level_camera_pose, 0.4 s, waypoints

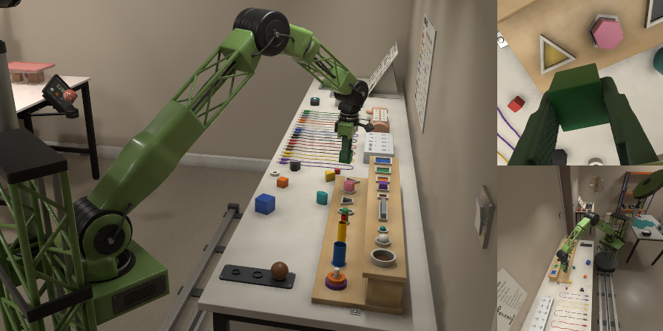R 345 695 1748, -1 100 0, -40 0 -92, 39. Base. Camera 826, 0 38 92, 100 0 0
R586674687499600500460500408039 B500500500

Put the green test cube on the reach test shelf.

R606667673500600500473500404031
